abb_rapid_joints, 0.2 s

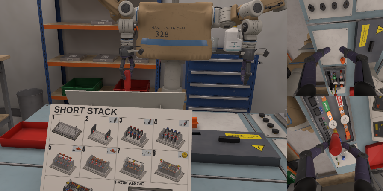R joints 125 24 -128 123 -55 15 -157, 328 -212 220, 0 0 -100, 94 -35 0, 37, tips 0 -27 146, 0 27 146. L joints 119 49 -119 117 -75 13 -25, 347 332 226, 0 0 -100, 100 0 0, 24, tips 0 20 146, 0 -20 146. Torso joints 628. Base. Camera 1551 25 537, -94 -12 -32, -13 99 1
T_ROB_R: MoveAbsJ [124.7,24.4,-128.0,123.1,-54.9,14.6,-157.1], vmax, fine, tool0;
T_ROB_R: g_MoveTo 37.2;
T_ROB_R: Set_thumb [0.0,-27.0,145.6];
T_ROB_R: Set_index [0.0,26.8,146.4];
T_ROB_L: MoveAbsJ [118.8,48.5,-119.5,117.0,-75.0,13.0,-24.9], vmax, fine, tool0;
T_ROB_L: g_MoveTo 24.2;
T_ROB_L: Set_thumb [0.0,20.3,145.7];
T_ROB_L: Set_index [0.0,-20.4,146.2];
Set_torso [628.2];
Set_base [0.0,0.0,0.0];

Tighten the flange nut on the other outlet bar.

T_ROB_R: MoveAbsJ [124.6,24.2,-128.0,122.8,-55.1,14.8,-157.0], vmax, fine, tool0;
T_ROB_R: g_MoveTo 37.4;
T_ROB_R: Set_thumb [0.0,-27.1,145.6];
T_ROB_R: Set_index [0.0,27.0,146.4];
T_ROB_L: g_MoveTo 24.3;
T_ROB_L: Set_thumb [0.0,20.4,145.6];
T_ROB_L: Set_index [0.0,-20.5,146.1];
Set_base [0.0,0.1,0.0];
